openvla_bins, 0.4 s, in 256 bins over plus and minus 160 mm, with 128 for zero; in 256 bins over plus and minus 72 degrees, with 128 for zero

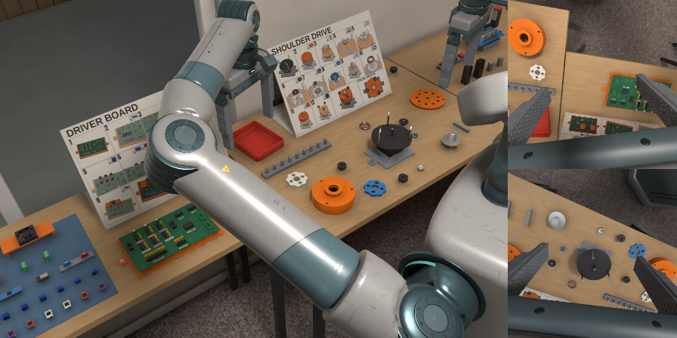R 522 -253 1309, 3 75 66, -67 51 -54, 128. L -11 -95 1146, 8 75 66, -63 55 -54, 128. Base. Camera 1046, -8 -74 -66

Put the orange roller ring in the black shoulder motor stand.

141 121 140 128 127 134 255 128 128 128 128 128 128 255 128 128 128
